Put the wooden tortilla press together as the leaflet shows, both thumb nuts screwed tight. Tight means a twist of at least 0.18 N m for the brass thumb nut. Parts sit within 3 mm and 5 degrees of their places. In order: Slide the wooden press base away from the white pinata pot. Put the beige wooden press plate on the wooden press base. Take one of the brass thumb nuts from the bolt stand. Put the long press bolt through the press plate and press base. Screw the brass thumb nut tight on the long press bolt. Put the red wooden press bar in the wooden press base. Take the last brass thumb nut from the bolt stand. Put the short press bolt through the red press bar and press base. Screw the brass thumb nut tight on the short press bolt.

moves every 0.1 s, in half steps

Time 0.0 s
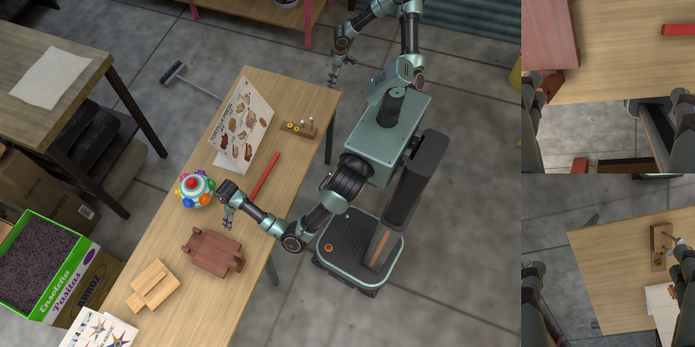C562 R550876580500600500445500417126t500425646i512574647m488574647e606762568 L427903418500600500555499583126t500575645i512426647m488426647e491863375

R503498497 L501498499
hold
R503498500499504501500
R503496500497508503500
R504496501496514504500
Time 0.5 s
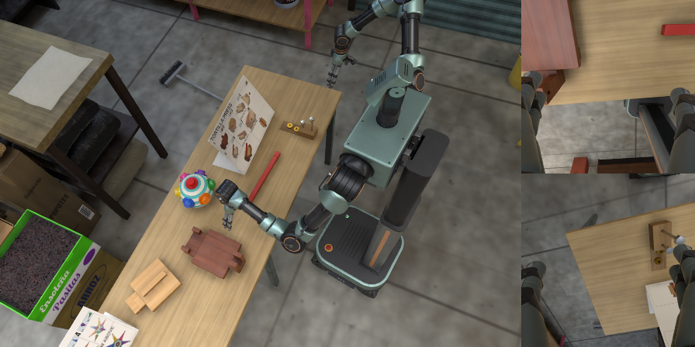C562 R550876580499600499441498419126t500425646i512574647m488574647e607762568 L427903418501600500555499583126t500575645i512426647m488426647e491863375

R504496501494518506500
R504496504493522507500
R504496501492528509500
R504498501489532509500
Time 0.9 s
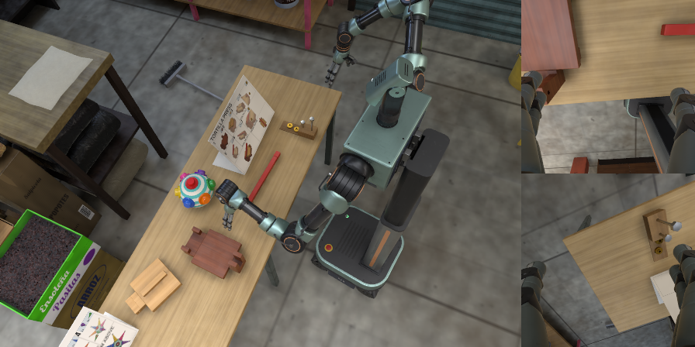C562 R550875581493600494428490431126t500425646i512574647m488574647e614767569 L427903418500600500555499583126t500575645i512426647m488426647e491863375

R503498500486536512500
R501498499483538512500
R500498494480540512500
R497500492478540512500
